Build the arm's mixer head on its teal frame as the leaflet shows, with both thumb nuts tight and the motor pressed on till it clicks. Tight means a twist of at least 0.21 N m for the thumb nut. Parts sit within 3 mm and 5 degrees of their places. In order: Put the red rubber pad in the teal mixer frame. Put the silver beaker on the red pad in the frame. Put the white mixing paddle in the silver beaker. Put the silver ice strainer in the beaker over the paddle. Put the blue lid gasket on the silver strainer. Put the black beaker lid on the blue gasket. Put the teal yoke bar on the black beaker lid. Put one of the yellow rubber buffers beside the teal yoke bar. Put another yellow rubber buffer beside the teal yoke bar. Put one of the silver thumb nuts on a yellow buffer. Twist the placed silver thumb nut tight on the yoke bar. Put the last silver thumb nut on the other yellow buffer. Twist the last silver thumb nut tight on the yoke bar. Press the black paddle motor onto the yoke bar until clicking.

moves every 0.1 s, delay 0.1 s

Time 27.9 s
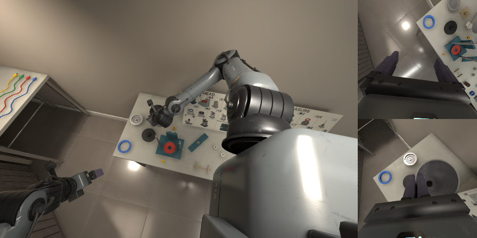C564 R459686346456577546568496573009e552605366 L408656261491596525588496547094e431560177

R519483461
R519486461
R520492459
R518504460
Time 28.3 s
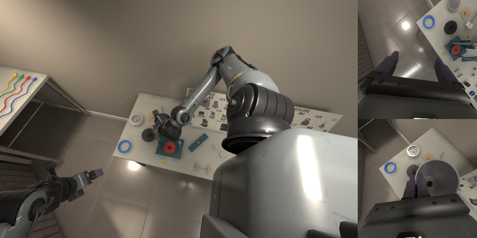C564 R469679328456577546568496573009e546602368 L408656261491596525588496547094e431560177

R513524466
R506540475
R500549483
R498548488
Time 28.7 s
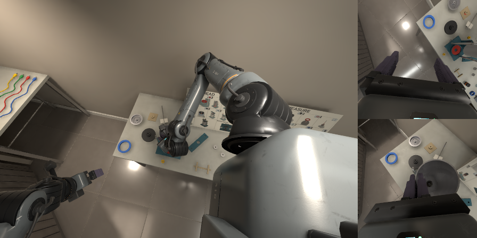C564 R475688314455577546568496573009e528609364 L408656261491596525588496547094e431560177

R499537493
R500524496
R501511499
R501503500
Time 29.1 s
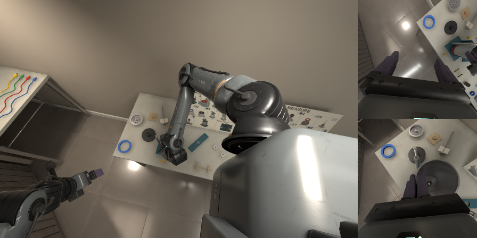C564 R474705310455577546568497573008e513613356 L408656261490596525588496547094e431560177

hold
hold
hold
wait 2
R500502500501500499500
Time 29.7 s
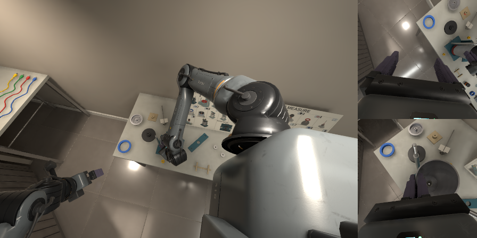C564 R474706310455577546568496573008e512613356 L408656261491596525588496547094e431560177

R500505500
R500507499
R500507500501500500500
R500508501
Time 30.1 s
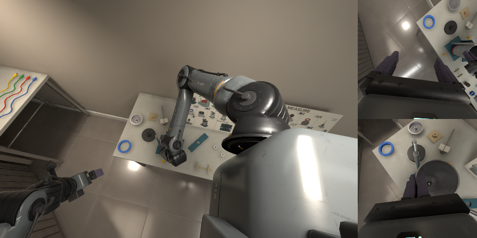C564 R474708309456577546568495573008e512614355 L408656261491596525588496547094e431560177

R500509501
R500505500
hold
hold
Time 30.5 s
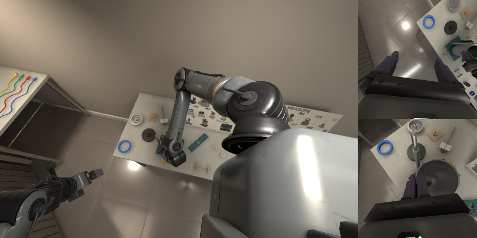C564 R474711310456577547568495573008e509615353 L408656261490596525588496547094e431560177

hold
R500500501500500500519
hold
hold
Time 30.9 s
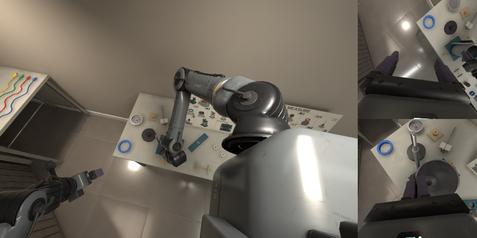C564 R474711310456577546568496573008e508614353 L408656261491596525588496547094e431560177

R500500500
hold
hold
hold
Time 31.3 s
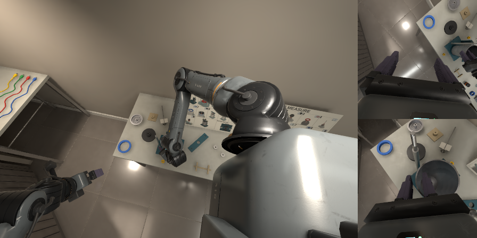C564 R474711310456577546568495573027e509614353 L408656261491596525588496547094e431560177

hold
R500491500
R500481500
R501477501
R501477503
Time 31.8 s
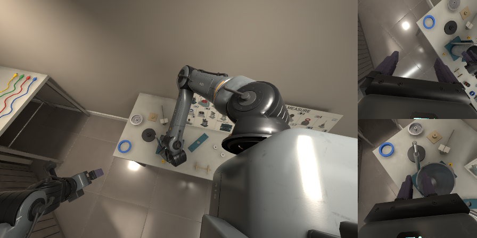C564 R474706310456577546568495573027e512614355 L408656261491596526588496547094e431560177

R504477520498503499500
R508479537495505497500
R506485539494506497500
R500491530494505498500
